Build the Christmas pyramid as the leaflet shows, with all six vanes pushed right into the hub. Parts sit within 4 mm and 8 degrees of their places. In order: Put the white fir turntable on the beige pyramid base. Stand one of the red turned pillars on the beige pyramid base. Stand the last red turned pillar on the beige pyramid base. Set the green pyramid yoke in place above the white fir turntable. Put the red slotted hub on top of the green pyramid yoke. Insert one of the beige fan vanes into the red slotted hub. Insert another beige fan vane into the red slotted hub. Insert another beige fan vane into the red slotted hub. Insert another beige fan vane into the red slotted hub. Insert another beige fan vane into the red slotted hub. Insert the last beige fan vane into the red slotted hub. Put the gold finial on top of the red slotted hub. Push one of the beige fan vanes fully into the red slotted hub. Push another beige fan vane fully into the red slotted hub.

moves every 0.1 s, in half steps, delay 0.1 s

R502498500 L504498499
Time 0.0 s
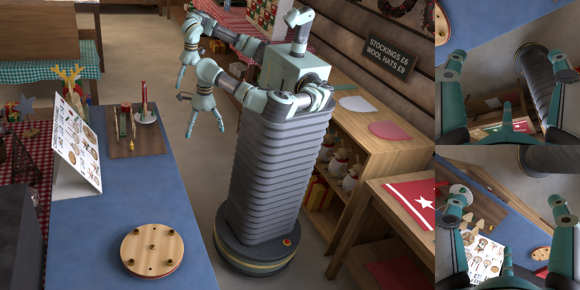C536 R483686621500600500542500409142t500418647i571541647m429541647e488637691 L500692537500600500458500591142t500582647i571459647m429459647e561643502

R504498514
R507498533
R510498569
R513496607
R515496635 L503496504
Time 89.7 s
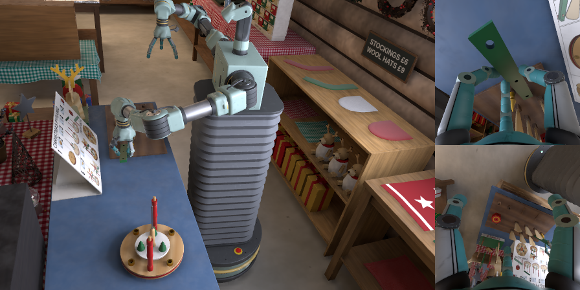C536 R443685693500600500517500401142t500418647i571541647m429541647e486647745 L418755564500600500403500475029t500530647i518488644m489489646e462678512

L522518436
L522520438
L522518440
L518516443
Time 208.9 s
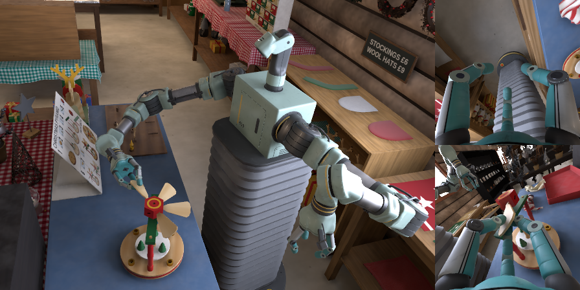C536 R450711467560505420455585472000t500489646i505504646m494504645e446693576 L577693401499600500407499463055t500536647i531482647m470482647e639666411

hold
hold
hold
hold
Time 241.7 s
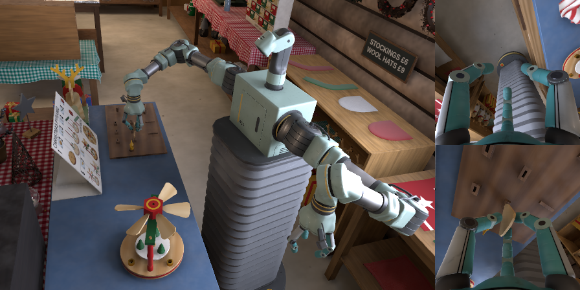C536 R422746605500600500596500528020t500481646i515509647m484509647e471662648 L576693402499600500407499463055t500536647i531482647m470482647e639666411

Rt500505500i495497500m504498500
Rt500506500i495497500m504497500
Rt500506500i495497500m504497500
Rt500505500i495497500m505497500
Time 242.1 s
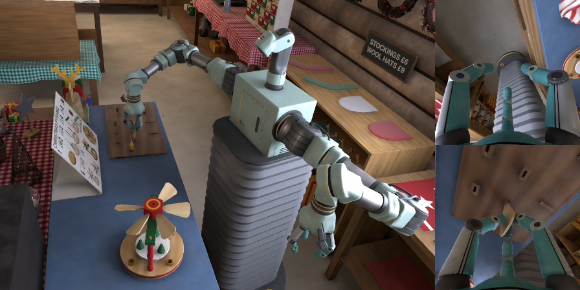C536 R422746605500600500596500528008t500487647i510505647m489507647e471662648 L576693402499600500407499463055t500536647i531482647m470482647e639666411

Rt500500499i499499499m505497499
Rm506496499
Rt500503499i497498498m502498499
Rt500511496i490493495m507496496
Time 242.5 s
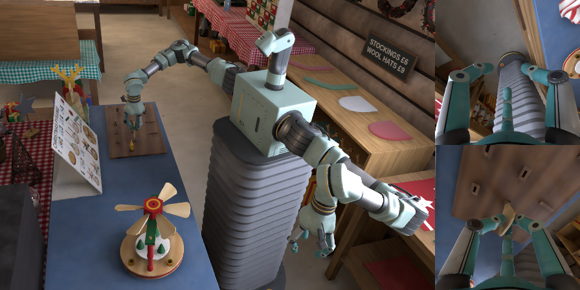C536 R422746605500600500596500528004t500487647i508505647m493505647e471662648 L576693402499600500407499463055t500536647i531482647m470482647e639666411

Rt500517492i482489489m513492490
Rt500519490i479486485m519488486
Rt500518490
R502496502m519488486
R502486502i482487486
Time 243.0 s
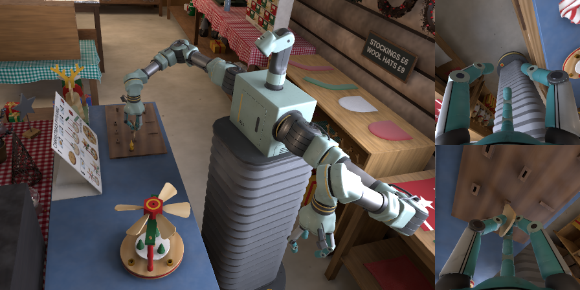C536 R422746605500600500596500528000t500490647i505504646m494505646e471662648 L576693402499600500407499463055t500536647i531482647m470482647e639666411

R502476502
R502462500
R502454502
R502450500
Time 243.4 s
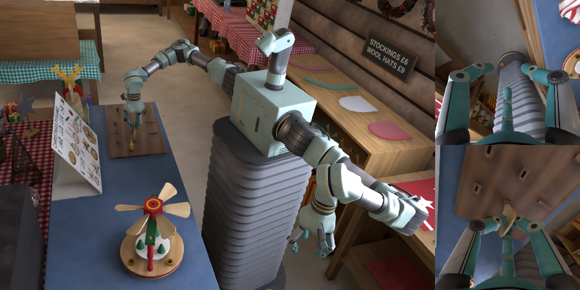C536 R422743605500600500596500528000t500490647i505504646m494505646e472661649 L576693402499600500407499463055t500536647i531482647m470482647e639666411

R502454500
R502468500
hold
R502492502
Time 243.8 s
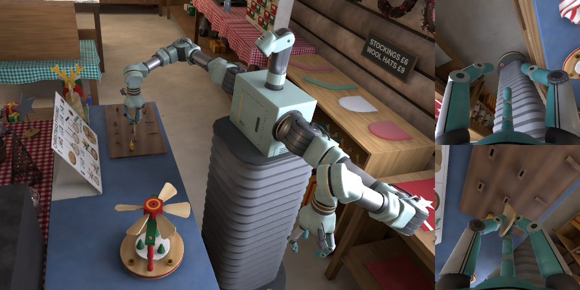C536 R422737605500600500596500528000t500490647i505504646m494505646e473660650 L576693402499600500407499463055t500536647i531482647m470482647e639666411

hold
Ri482486486
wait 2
R503482492496496501500
R507468477490490503500
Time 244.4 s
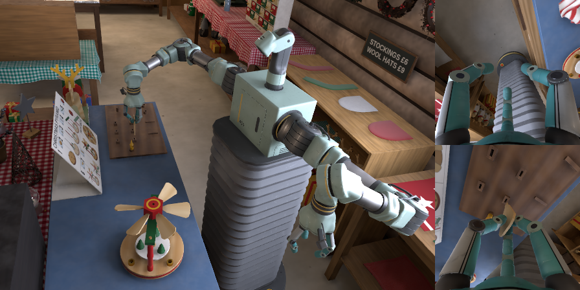C536 R422736605500600500596500528000t500490647i505504646m494505646e474660650 L576693402499600500407499463055t500536647i531482647m470482647e639665411

R511452450479478507500
R518444423469466510500
R523446402459456514500i483485487m518488486
R525448390456450516500
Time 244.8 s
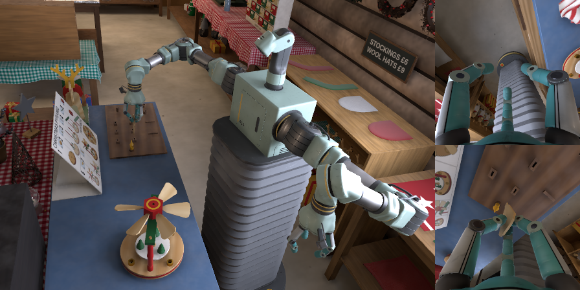C536 R423730597497599489592507539000t500490647i505504646m494505646e475660651 L576693402499600500407499463055t500536647i531482647m470482647e639665411

R527454385454450516500
R526458383454448516500
R524460384452448519500
R524464384452448521500
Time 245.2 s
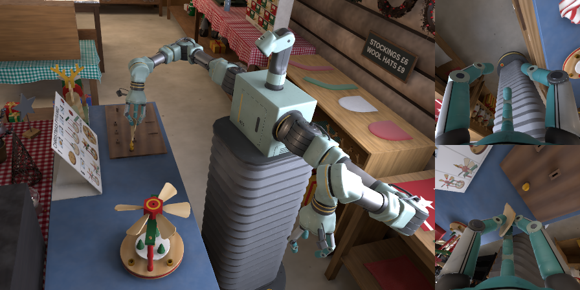C536 R427723578495594465577526559000t500490647i505504647m494504646e476660652 L576693401499600500407499463055t500536647i531482647m470482647e639665411

R525466386455448522500
R525470386455448522500e475494477 Le497500496
R525472386457448524500
R523474386457448526500
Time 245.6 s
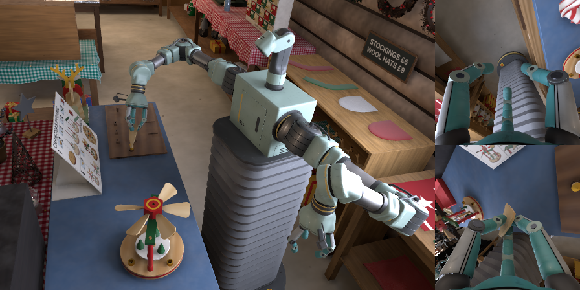C536 R430718559498582442554549568000t500490647i505504647m494504646e474660650 L576693402499600500407499463055t500536647i531482647m470482647e639665411

R523476388457448528500
R521480388458448530500
R521482388458450530500
R521484388458452530500
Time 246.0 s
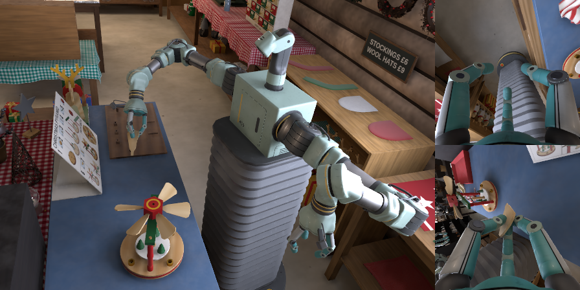C536 R433714541506567426525570566000t500490647i505504647m494504646e467660644 L576693401499600500407499463055t500536647i531482647m470482647e639666411

R523486386456452530500
R522488384454452531500e446544427
R522492382452454531500
R524494380452454531500
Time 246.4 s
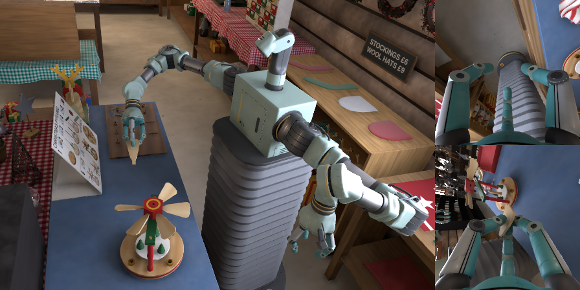C536 R437712522517551416497586551000t500490647i505504647m494504646e459664635 L576693401499600500407499463055t500536647i531482647m470482647e639666411

R524496378449456529500
R524496378449456527500t499518489i484485486
R525500375447458525500
R525502373447460525500
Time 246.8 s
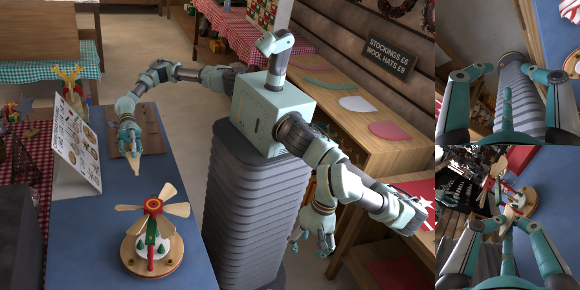C536 R440711503532532411474593524000t500490647i505504647m494504646e451676620 L576693401499600500407499463055t500536647i531482647m470482647e639666411

R527504373447462523500
R530502377451464523500e487578348
R533502385456468518500t499518489i485485487e494560351
R534500396466474515500e500544367
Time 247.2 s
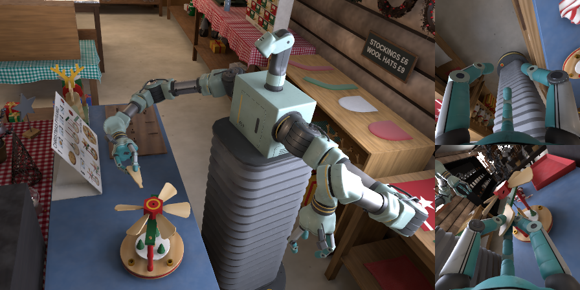C536 R444711483548513413460591491000t500490647i505504646m494504646e448691599 L576693401499600500407499463055t500536647i531482647m470482647e639666411

R531500419475484511500e504532397
R526500442
R518498469492496503500
hold
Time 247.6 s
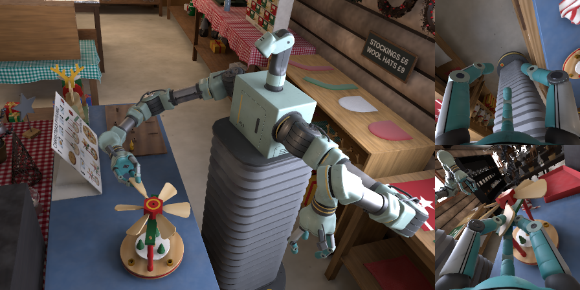C536 R449711470556505417456586475000t500490647i505504646m494504646e448697582 L577693401499600501407499463055t500536647i531482647m470482647e639666411

hold
hold
hold
hold
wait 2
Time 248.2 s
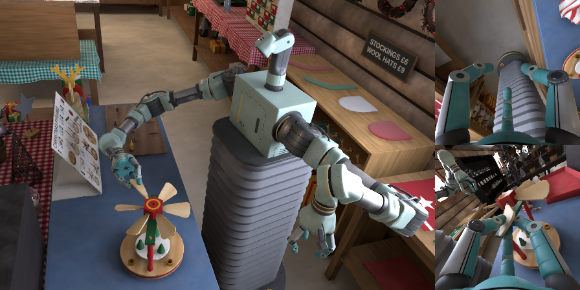C536 R450711469557504418457586474000t500490647i505504646m494504646e448697580 L577693401498600500407499463055t500536647i531482647m470482647e639666411

hold
R501498506
hold
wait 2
Rt499519490i485484488
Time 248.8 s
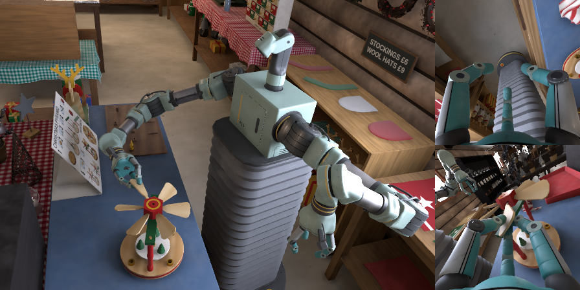C536 R450711469557504418457586474000t500490647i505504646m494504646e448697580 L577693401499600500407499463055t500536647i531482647m470482647e639666411

Rt499519489
hold
R502496500
R505494493
R505494491
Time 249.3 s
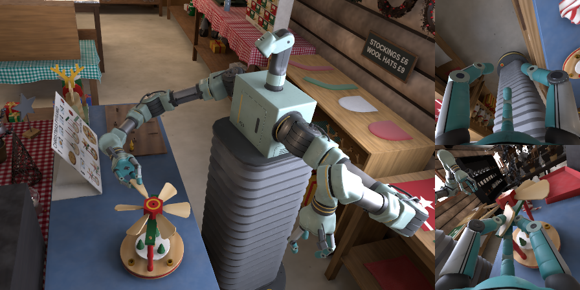C536 R450711469557504418457586474000t500490647i505504647m495504646e448697580 L577693401499600500407499463055t500536647i531482647m470482647e639666411

R505494493
hold
hold
hold
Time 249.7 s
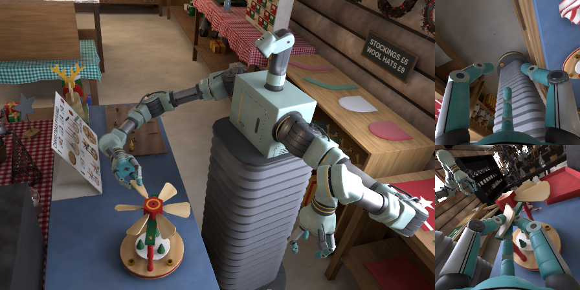C536 R450711467557504418456586474000t500490647i505504647m495504646e448697579 L577693401499600500407499463055t500536647i531482647m470482647e639666411

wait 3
R501498504502500498500
R501498504501502496500
R501498504503502494500
hold
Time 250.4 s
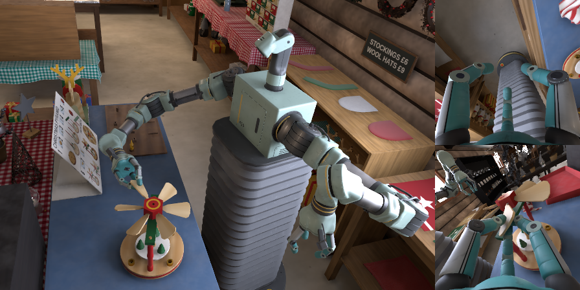C536 R450711467556504418457587475000t500490647i505504647m495504646e448697579 L577693401498600500407499463055t500536647i531482647m470482647e639666411

R501498504501500496500t499519489i486484488
Rt499519489
Rt499519489
Rt499519489
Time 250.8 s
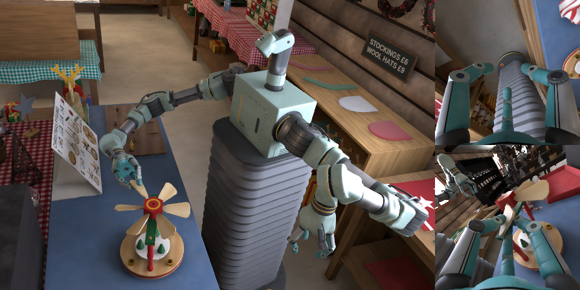C536 R450711467556503417459588476000t500490647i506503647m495504646e448698579 L577693401498600500407499463055t500536647i531482647m470482647e639666411

Rt499519489
Rt499519489
Rt499519489
Rt499519489
Rt499519489
Rt499519489
Rt499519489
Rt499519489
R504496499t499519489
R506496497t499519489
R509496493t499519489
R509496491t499519489
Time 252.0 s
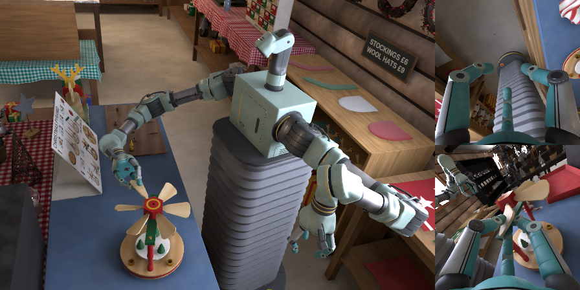C536 R450711467556503417460588476000t500490647i506503647m495504646e448698579 L577693401499600500407499463055t500536647i531482647m470482647e639666411

R509498493t498519489
R505498495t498519489
R504498499t498520489
Rt498520489
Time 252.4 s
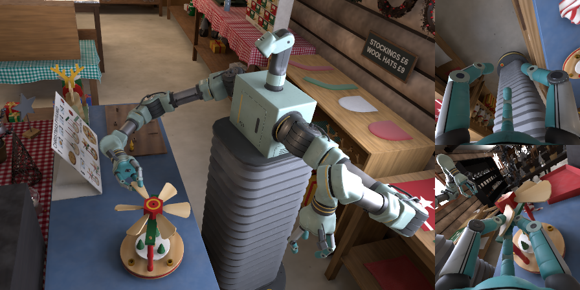C536 R451711465556503417460588476000t500490647i506503647m495504646e448698577 L577693401499600500407499463055t500536647i531482647m470482647e639666411

Rt498520488
Rt498520488
Rt498520488
Rt498520488
Rt498520488
Rt498520488
Rt498520488
Rt498520488i487484488
Rt498520488
R504496499t498520488
R506496497t498520488
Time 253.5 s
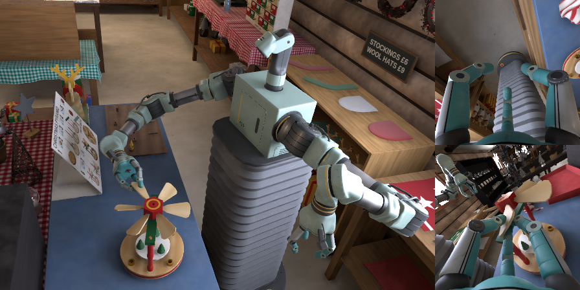C536 R451711465556503417460588476000t500490647i506503647m495504646e448698577 L577693401499600500407499463055t500536647i531482647m470482647e639666411

R509498495t498520488
R509498495t498520488
Rt498520488
R504498499t498520488
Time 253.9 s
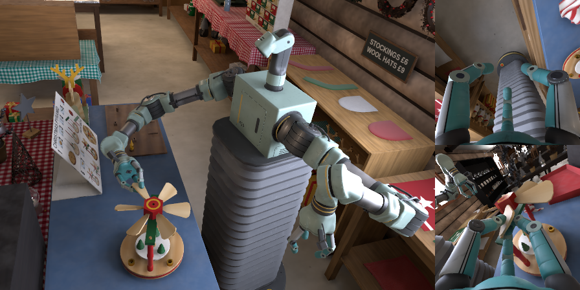C536 R452711464556503417460588476000t500490647i506503647m495504646e448698577 L577693401499600500407499463055t500536647i531482647m470482647e639666411

Rt498520488
Rt498520488
Rt498520488
Rt498520488
Rt498520488
Rt498520488
Rt498520488
Rt498520488
Rt498520488
Rt498520488
Rt499510495i493492495m509494494
Rt500500499i499500500m501500500
Rt500498500i501501500m499501500
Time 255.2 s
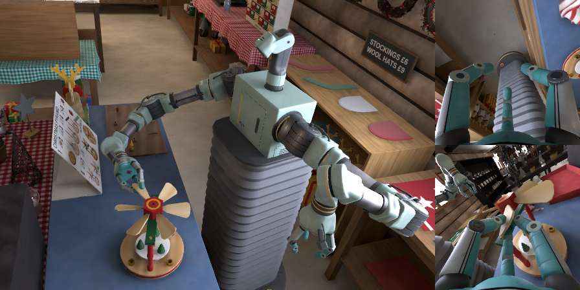C536 R453711464556503417460588476001t500489647i506504647m495505646e448698576 L577693401499600500407499463055t500536647i531482647m470482647e639666411

Rt500498500i502501500m498501500
Rt500497499i503501499m497501499
Rt500493499i508504499m493503499
Rt500492499i510505499m491504500
